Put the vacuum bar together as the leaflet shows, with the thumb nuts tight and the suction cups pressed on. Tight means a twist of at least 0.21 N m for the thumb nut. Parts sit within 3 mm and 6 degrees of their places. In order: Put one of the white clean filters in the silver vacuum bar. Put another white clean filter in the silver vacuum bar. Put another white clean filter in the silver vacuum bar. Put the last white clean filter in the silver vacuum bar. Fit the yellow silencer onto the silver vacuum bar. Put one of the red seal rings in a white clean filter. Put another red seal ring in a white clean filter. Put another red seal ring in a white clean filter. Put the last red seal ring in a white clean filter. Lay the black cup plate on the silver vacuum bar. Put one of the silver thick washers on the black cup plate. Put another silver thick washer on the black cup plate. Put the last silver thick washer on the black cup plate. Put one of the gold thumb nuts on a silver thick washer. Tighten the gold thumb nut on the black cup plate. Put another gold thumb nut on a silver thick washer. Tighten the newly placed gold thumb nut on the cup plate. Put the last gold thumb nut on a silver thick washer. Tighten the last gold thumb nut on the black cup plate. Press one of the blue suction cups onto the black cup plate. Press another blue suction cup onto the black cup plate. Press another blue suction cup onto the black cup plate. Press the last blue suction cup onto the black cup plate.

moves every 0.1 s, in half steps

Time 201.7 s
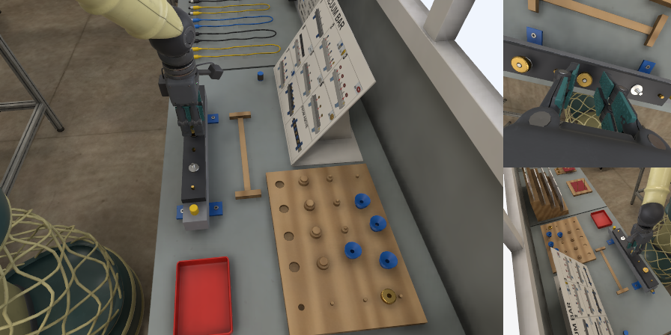C553 R460637389500600501505501400038e416494316

R557498446500496500500e530510447
R569504432500496500500e537516439
R575504427500494500500e535520440
R577504429500494500504e535522443
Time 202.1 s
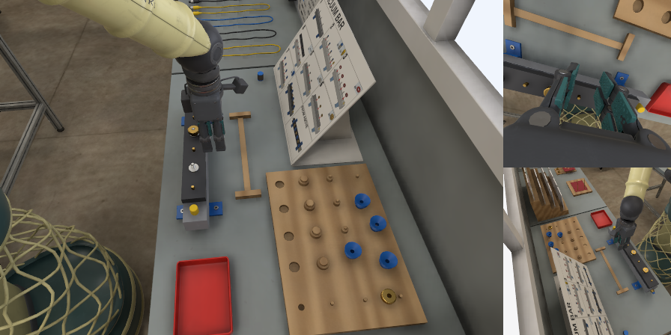C553 R474637375500600501509501400040e423497303

R578508428499496498500e535524443
R580510426499496498497
R577512429499496498500
R575512433499496498500
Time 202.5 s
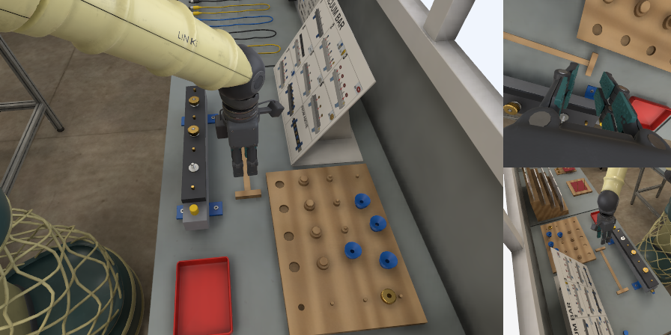C553 R492639359500600501512501401039e431503291

R575512433499494498500e532530453
R575512430499494498500e533534447
R578512428499496498500
R578510430499496498500
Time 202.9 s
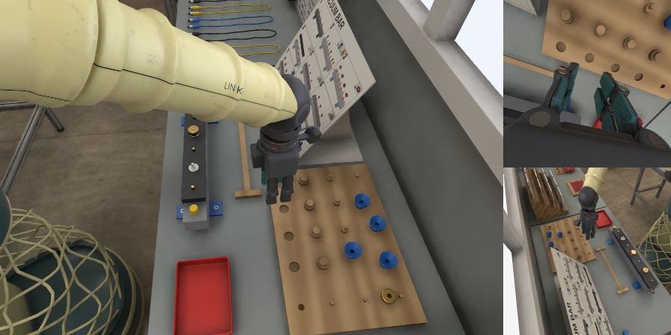C553 R509642343500600501516501401039e438510280

R576510432499494498500
R577510429e527540457
R575510427500496500500e527542457
R575510427500494500500e526542462
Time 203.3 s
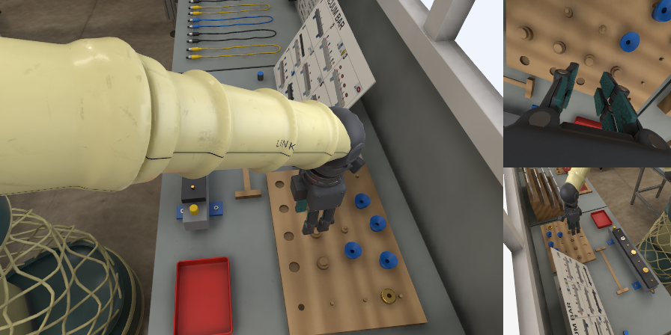C553 R526644327499600501520501402039e444519270

R575508433499494498500e526542468
R573510434499496498500e525544473
R573512434499496498500e526546478
R575518433499494498500e527548479
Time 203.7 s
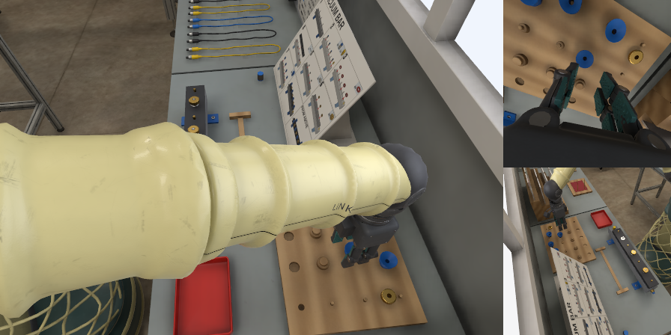C553 R543647312499600501523501403039e450529263

R572522433e528552481
R567528433499496498500
R551532448
R534532466500498497500
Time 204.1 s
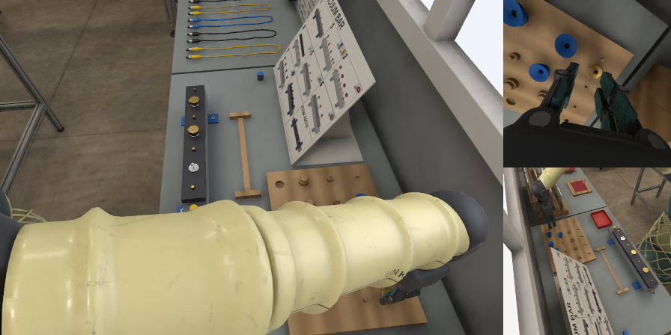C553 R557653298499600500527501404039e457541260

R515520486
hold
hold
hold
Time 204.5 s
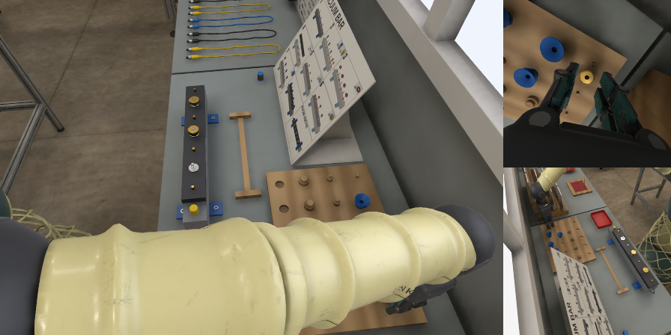C553 R559656296500600501527501404039e458544260

hold
R500508503
R500516503497502500500
R500518503
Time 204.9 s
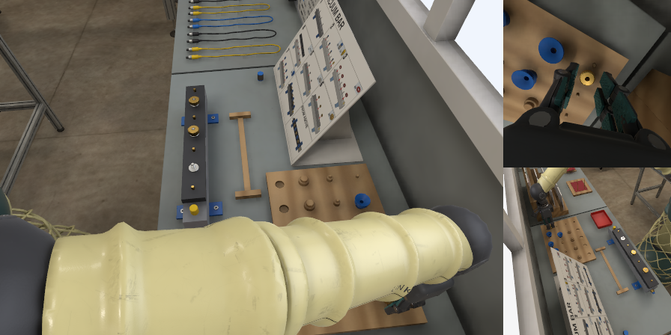C553 R559658296500600500526500404039e458544261

R500518503500500500500
R498516501
R498514501
hold
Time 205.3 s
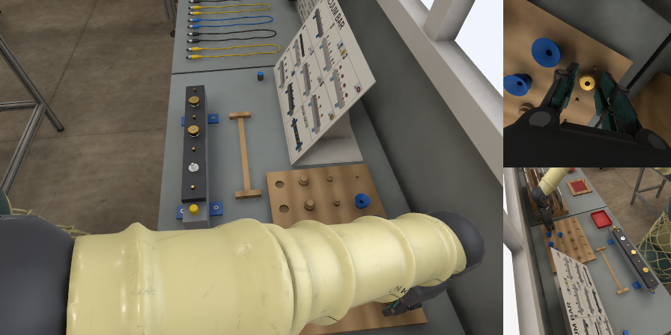C553 R559662296500600500526500404039e460546262

R498500501
R498498501500500500462
hold
hold
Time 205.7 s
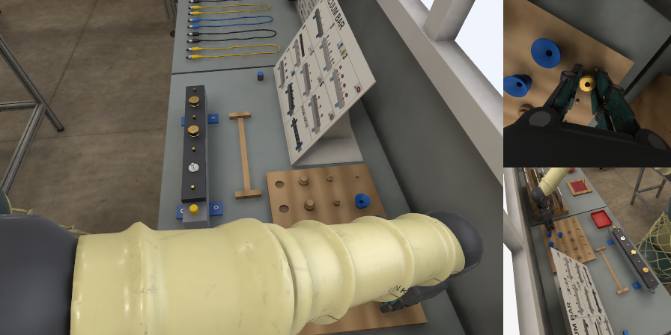C553 R559662296500600500526500404025e460546262

hold
hold
hold
R495474504
R487450510500492500500e483474488
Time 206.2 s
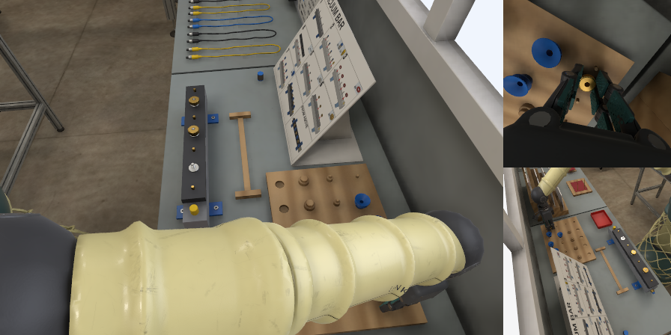C553 R559660296500600500526500404025e459545261

R465442527500462500500e475468474
R445450540500432500500e470468465
R434462545500420500500e471472462
R431470548500416500500e474478462
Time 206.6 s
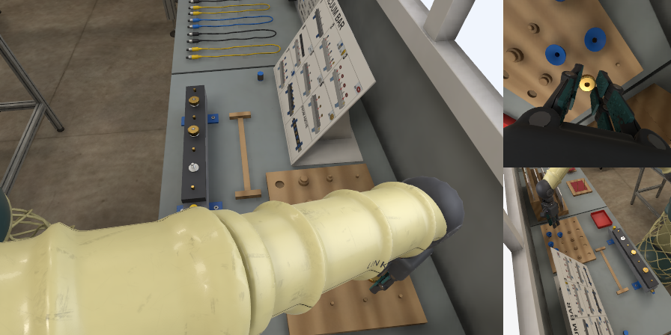C553 R549650304501600500565499424024e453538254

R429474549500416500500e478484464
R429474552500416503500e479490466
R428480550500416503500e483496468
R426484549501416502500e484500469
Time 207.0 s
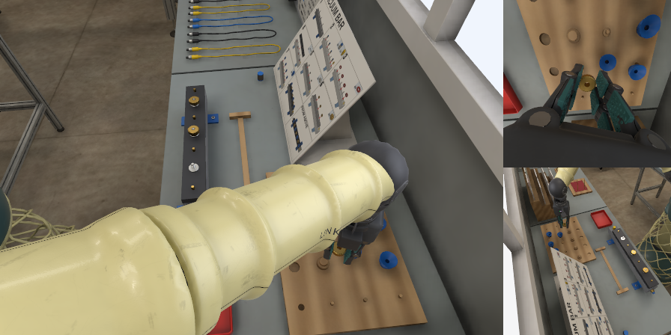C553 R533645315501600500598499478024e448535247

R428484547501416502500e487502470
R427484546501416502500e489506473
R426482549501416502500e490504477
R426482549498418501500e494506482
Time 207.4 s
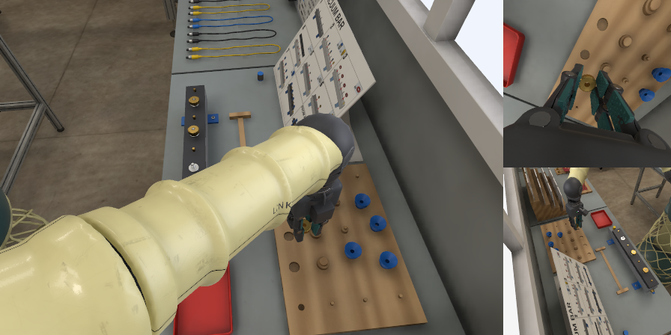C553 R517641325500600501591499542024e445535241

R426482549498418501500e496506485
R426484549501416502500e499506488
R426484549501416502500e500506493
R426484549501418502500e502506496
